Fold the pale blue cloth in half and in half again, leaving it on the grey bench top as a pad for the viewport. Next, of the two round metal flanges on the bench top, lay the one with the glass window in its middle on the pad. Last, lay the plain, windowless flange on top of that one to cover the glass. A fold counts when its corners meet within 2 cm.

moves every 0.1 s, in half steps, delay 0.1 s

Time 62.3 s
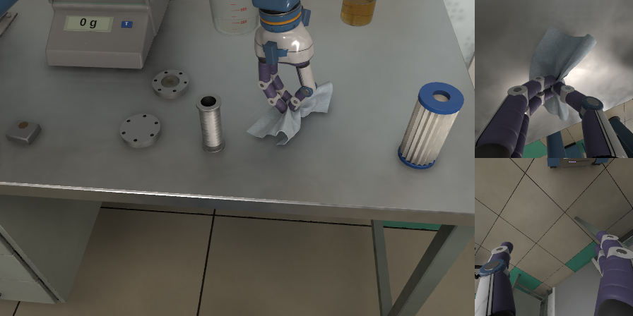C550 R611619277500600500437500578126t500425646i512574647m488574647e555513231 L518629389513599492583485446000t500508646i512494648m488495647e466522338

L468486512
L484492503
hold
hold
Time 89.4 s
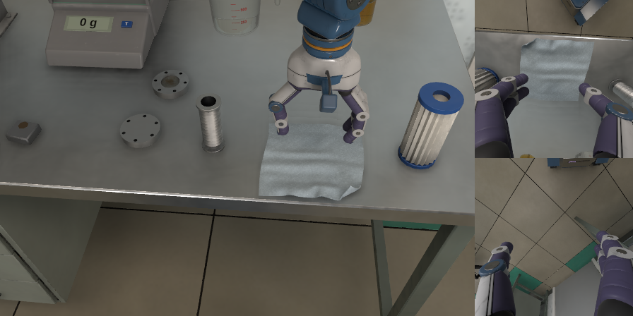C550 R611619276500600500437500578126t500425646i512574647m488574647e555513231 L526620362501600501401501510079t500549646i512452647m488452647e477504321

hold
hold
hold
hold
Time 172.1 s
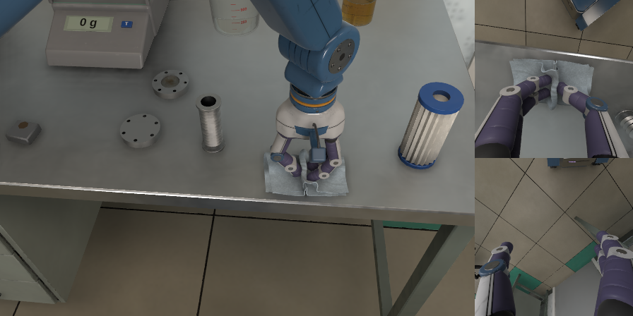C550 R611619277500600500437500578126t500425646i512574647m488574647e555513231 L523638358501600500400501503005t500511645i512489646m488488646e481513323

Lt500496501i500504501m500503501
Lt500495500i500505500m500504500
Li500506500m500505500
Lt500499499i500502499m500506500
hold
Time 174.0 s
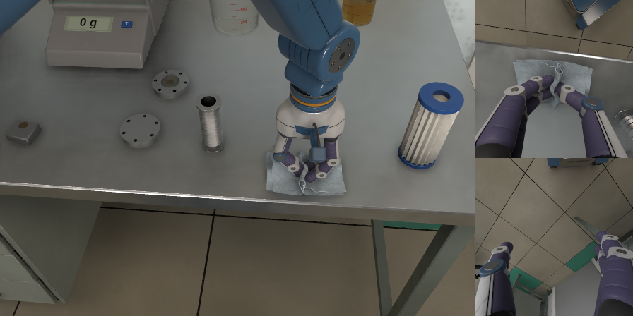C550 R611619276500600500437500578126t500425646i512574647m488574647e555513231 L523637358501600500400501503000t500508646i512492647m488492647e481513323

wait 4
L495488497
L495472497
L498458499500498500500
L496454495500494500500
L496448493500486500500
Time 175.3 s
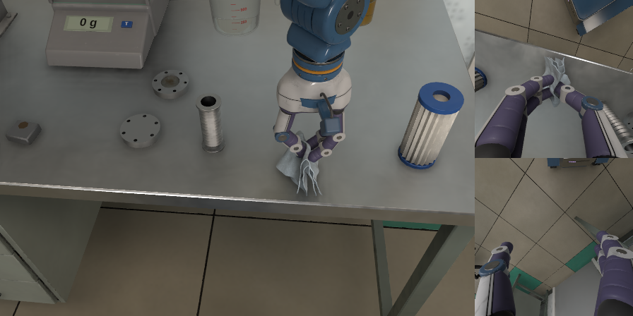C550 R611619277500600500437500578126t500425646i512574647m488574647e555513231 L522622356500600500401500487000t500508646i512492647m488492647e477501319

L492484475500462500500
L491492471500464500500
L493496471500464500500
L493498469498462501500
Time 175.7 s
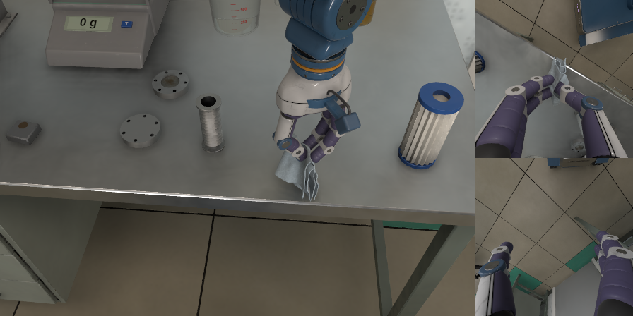C550 R611619277500600500437500578126t500425646i512574647m488574647e555513231 L521618351500600500408500460000t500508646i512492647m488492647e476496314

L493498469498462501500
L493498469500464500500
L493498469500464500500
L492498467499464498500
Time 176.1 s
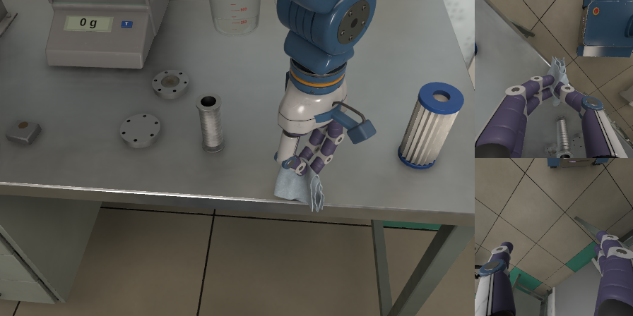C550 R611619277500600500437500578126t500425646i512574647m488574647e555513231 L520618345500600500423500437000t500507646i512493647m488492647e478494310

L493496469499464498500
L493500469500464500500
L493502469498464501500
L495506470500462500500
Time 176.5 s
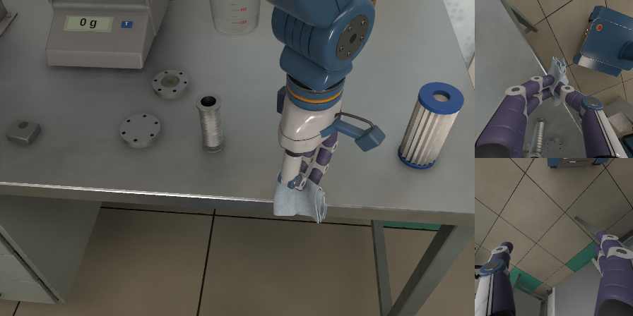C550 R611619277500600500437500578126t500425646i512574647m488574647e555513231 L519618339500600500442500418000t500507646i512493647m488492647e479492305

L494508475500462500500
L494510475499464498500
L494512475498464499500
L494512475498464501500
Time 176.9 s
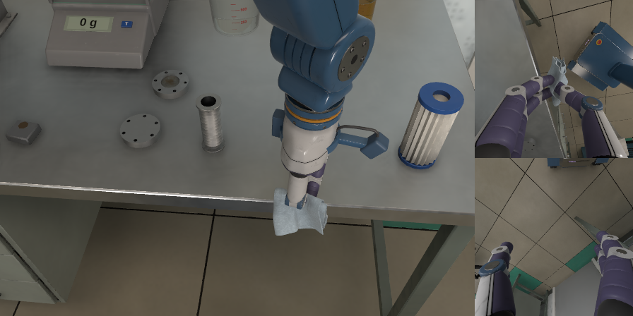C550 R611619277500600500437500578126t500425646i512574647m488574647e555513231 L518620334500600500467500406000t500507646i512493647m488492647e482492301

L495512476500466500500
L497508482499478498500
hold
hold
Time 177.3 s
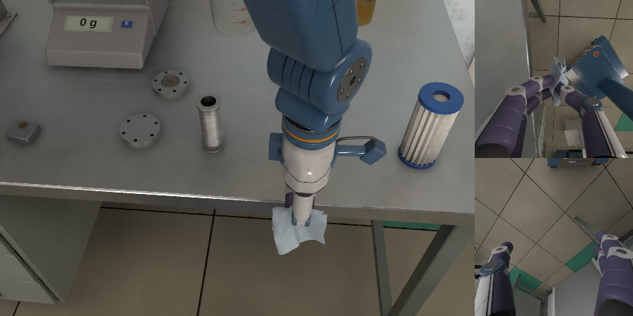C550 R611619277500600500437500578126t500425646i512574647m488574647e555513231 L517623330500600500489500401000t500507646i512493647m488492647e484493298

hold
hold
hold
L500498492
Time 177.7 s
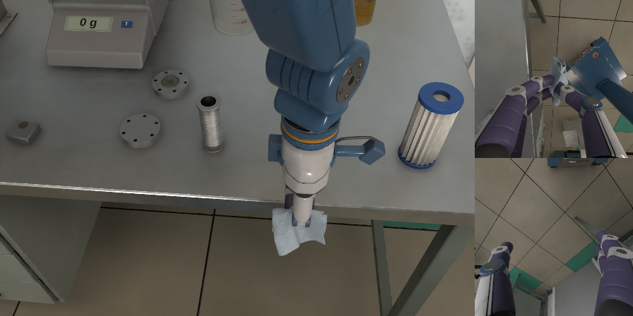C550 R611619277500600500437500578126t500425646i512574647m488574647e555513231 L517623330500600500490500401000t500507646i512493647m488492647e484493298

L500498492500500500500
L498498492
hold
hold
hold
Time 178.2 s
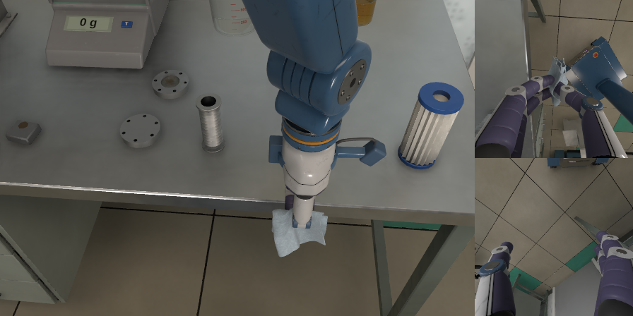C550 R611619277500600500437500578126t500425646i512574647m488574647e555513231 L517623330500600500490500400000t500507646i512493647m488492647e484493298

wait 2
L500508515
L504518532496500499500
L503524543494500500500
L501520544494500500500
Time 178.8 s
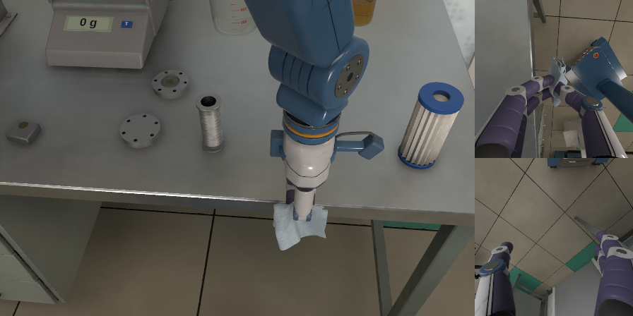C550 R611619276500600500437500578126t500425646i512574647m488574647e555513231 L518626334500600498490498401000t500507646i512493647m488492647e483496303

L500514542490500501500
L502506541484500503500
L502504541482500501500
L500504542482500501500
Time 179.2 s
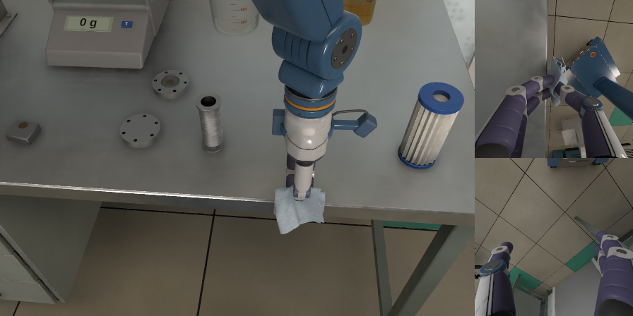C550 R611619277500600500437500578126t500425646i512574647m488574647e555513231 L519629344498599488490488401000t500507646i512493647m488492647e480502316

L500504542482500501500
L502504539484500501500
L500506535484500501500
L497508532484500501500
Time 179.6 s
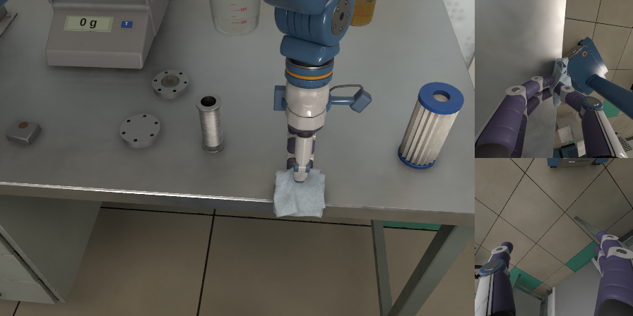C550 R611619277500600500437500578126t500425646i512574647m488574647e555513231 L520630353497597475490475404000t500507646i512493647m488492647e477511326

L497510532484500501500
L499510530484500503500
L494512523484500503500
L491514513488500502500
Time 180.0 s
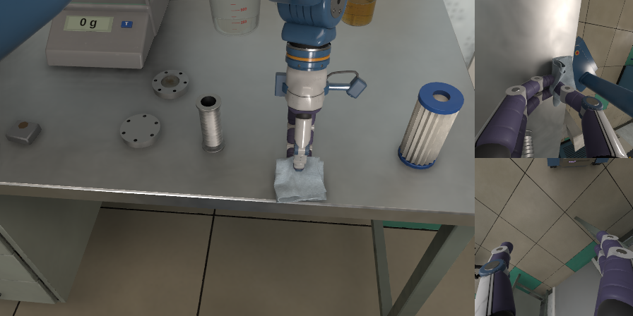C550 R611619277500600500437500578126t500425646i512574647m488574647e555513231 L520632360496593463491462408000t500507646i512493647m488492647e476524332

L488514508492498502500
L484516501491498505500
L480520496491500505500
L478520488491500505500
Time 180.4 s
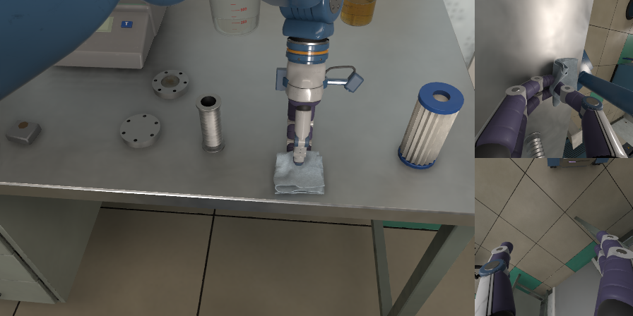C550 R611619277500600500437500578126t500425646i512574647m488574647e555513231 L521635364495590457491457410000t500507646i512493647m488492647e476535334

L475516480491500505500
hold
hold
hold
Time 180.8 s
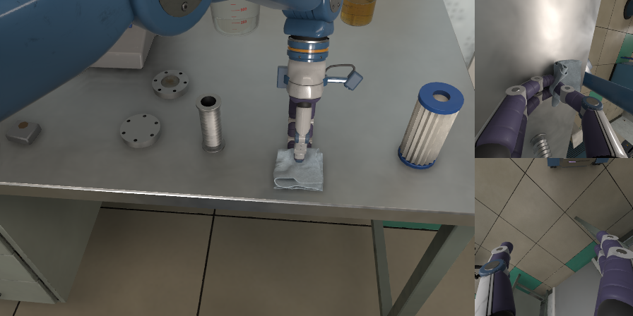C550 R611619277500600500437500578126t500425646i512574647m488574647e555513231 L521636367495590456491456411000t500507646i512493647m488492647e476542335

L471510465
hold
L475510472501498504500t500496497i500503498m500503498
L480506483517498501500t500507499i500492499m500493499
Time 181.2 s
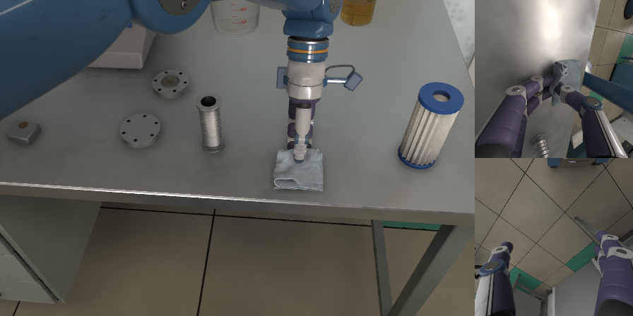C550 R611619277500600500437500578126t500425646i512574647m488574647e555513231 L521636366495590457491456410000t500507646i512493647m488492647e476542335

L484500488527500500500t500520500i500480500m500481500
L487496491527500498500t500524500i500477500m500478500
L491496497520500498500
L495496504516500499500
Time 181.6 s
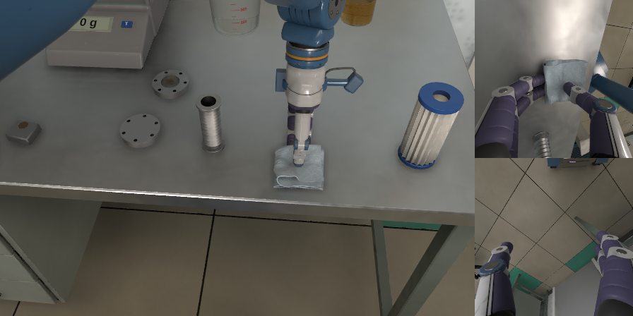C550 R611619276500600500437500578126t500425646i512574647m488574647e555513231 L521636367497596474490473404035t500527646i512475647m488475647e476529333

L495496506513500500500
L497496503510500499500
L496496501508500500500
L494496502508500500500
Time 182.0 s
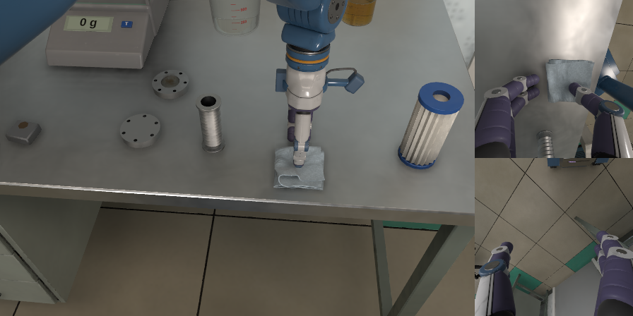C550 R611619277500600500437500578126t500425646i512574647m488574647e555513231 L521636369498598482490482402046t500532645i512469647m488469646e476524332

L495496504508500500500
L495496504506500498500
L497496503504500499500
L495498504504500501500
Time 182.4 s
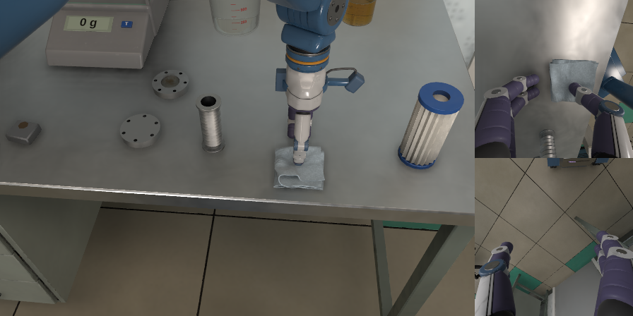C550 R611619277500600500437500578126t500425646i512574647m488574647e555513231 L522636370499599486490486402046t500532645i512469647m488469646e476523331

L495498504506500500500
hold
L496496499
L495496497502498499500
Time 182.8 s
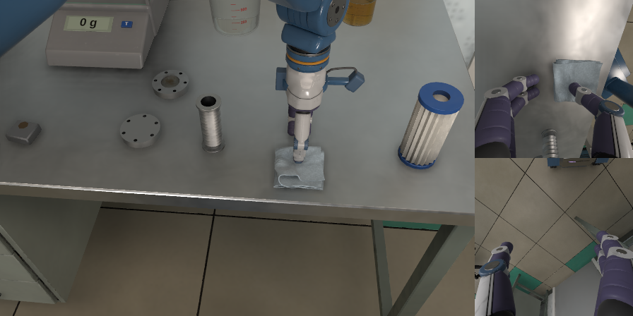C550 R611619277500600500437500578126t500425646i512574647m488574647e555513231 L522636371499599489489489401046t500532645i512469647m488469646e476522331

hold
hold
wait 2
L494498500
hold
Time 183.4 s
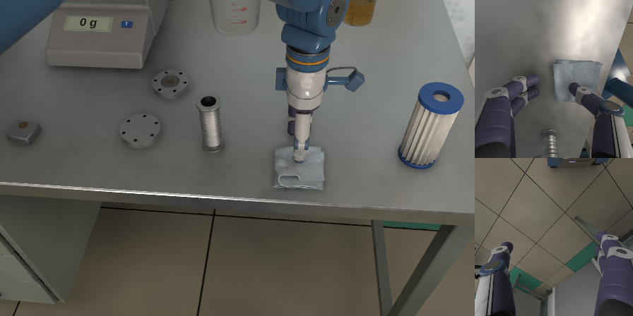C550 R611619277500600500437500578126t500425646i512574647m488574647e555513231 L522636371499599490490489401046t500532645i512469647m488469646e476522331

hold
hold
L494474494506500500500
L494450487510500499500
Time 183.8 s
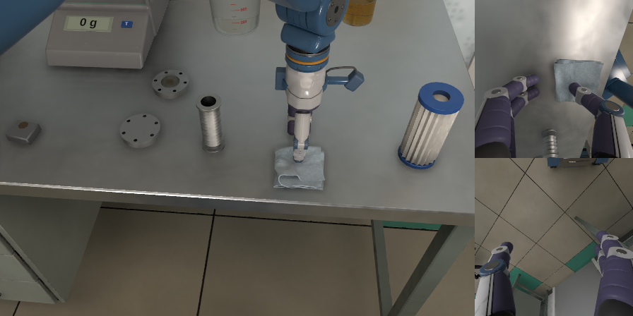C550 R611619277500600500437500578126t500425646i512574647m488574647e555513231 L522636372499599490490490401046t500532645i512469647m488469646e476522331

L495438485512500498500
L493442485512500498500
L495454489510500499500
L496470493
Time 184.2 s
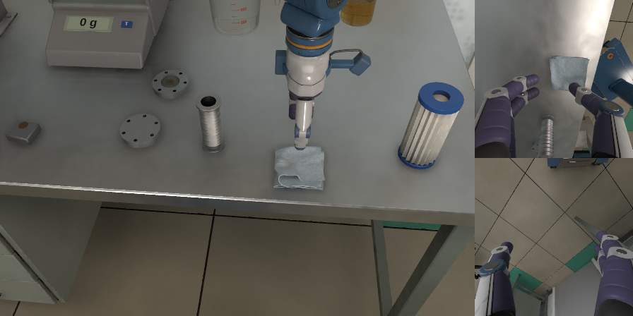C550 R611619276500600500437500578126t500425646i512574647m488574647e555513231 L521624369500600499490499401046t500532645i512469647m488469646e474510327

L497484497502500501500
hold
hold
hold
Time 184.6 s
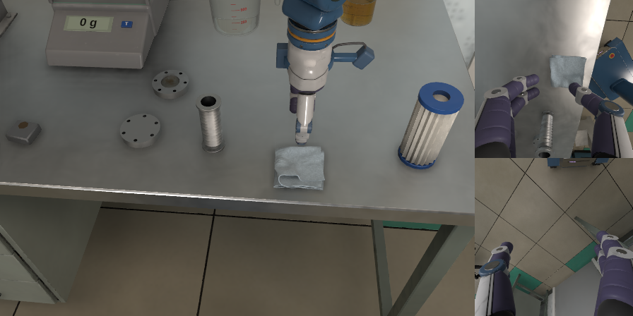C550 R611619277500600500437500578126t500425646i512574647m488574647e555513231 L522621369500600500490500401046t500532645i512469647m488469646e473506326

L473464514t500512500i500488500m500488500
L449434532t500524500i500476500m500476500
L426434552t500523500i500477500m500477500
L410458561
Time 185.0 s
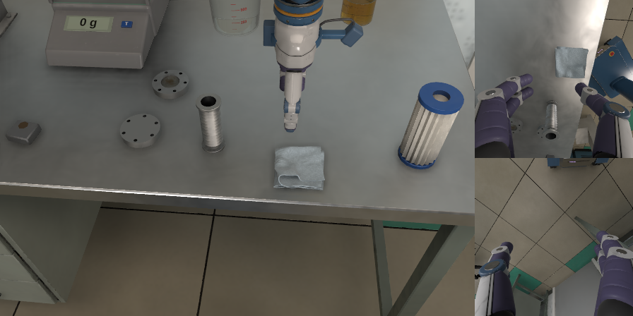C550 R611619277499600500437500578126t500425646i512574647m488574647e555513231 L516613373500600500489500401076t500548646i512454647m488454647e468502327

L403468567
L402472570
L401480568
L399492566
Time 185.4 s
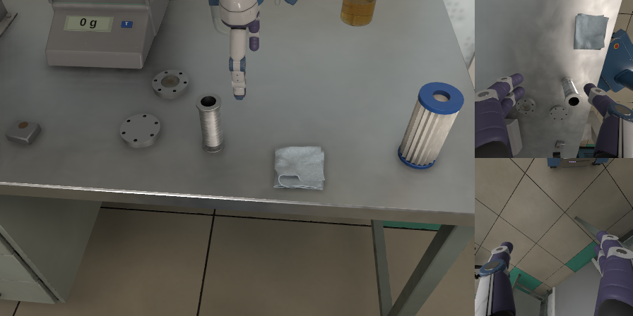C550 R611619277500600500437500578126t500425646i512574647m488574647e555513231 L498607388501600500489500401095t500557646i512445647m488445647e450500335

L402514563
L405536560499498504500
L409552559
L411556558
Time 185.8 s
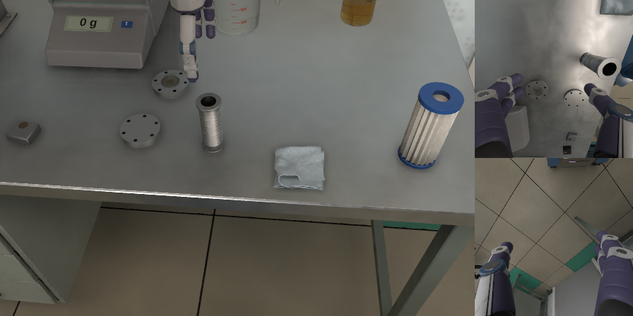C550 R611619277500600500437500578126t500425646i512574647m488574647e555513231 L479612401500600499490499401095t500557646i512445647m488445647e436506343

L411556557502500501500
L417548550
L442528530
L473506506
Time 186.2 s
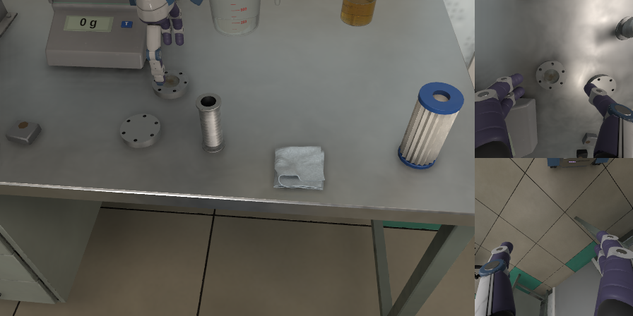C550 R611619277500600500437500578126t500425646i512574647m488574647e555513231 L464624413500600499489499401096t500557646i512445647m488445647e432519348

hold
hold
hold
hold
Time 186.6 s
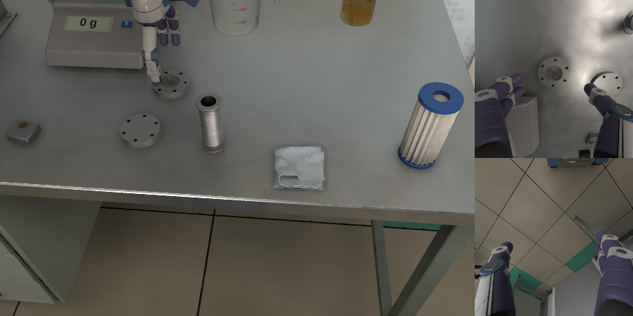C550 R611619277500600500437500578126t500425646i512574647m488574647e555513231 L463624414500600499489499401096t500557646i512445647m488445647e431521349

L494534494
L500568494
L500570492
L496542493
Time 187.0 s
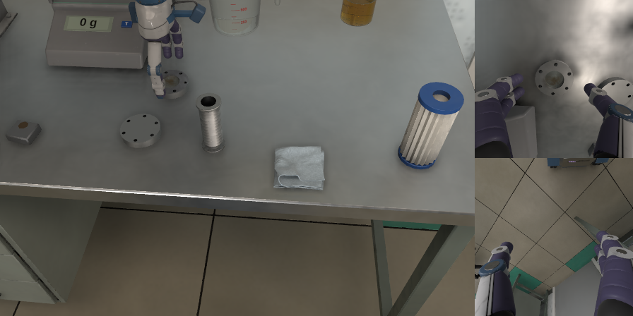C550 R611619277500600500437500578126t500425646i512574647m488574647e555513231 L464633414500600499489499401096t500557646i512445647m488445647e435526350

L489518493
hold
hold
hold
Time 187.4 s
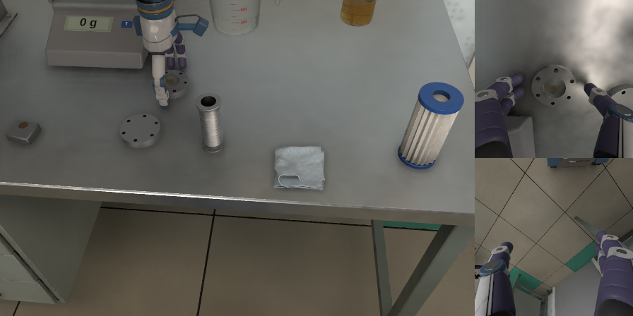C550 R611619276500600500437500578126t500425646i512574647m488574647e555513231 L465638414500600500489500401096t500557646i512444647m488444646e438530350

Lt500492500i500506500m500506500
Lt500486500i500512500m500512500
Lt500488500i500512500m500513500
Li500512500m500513500
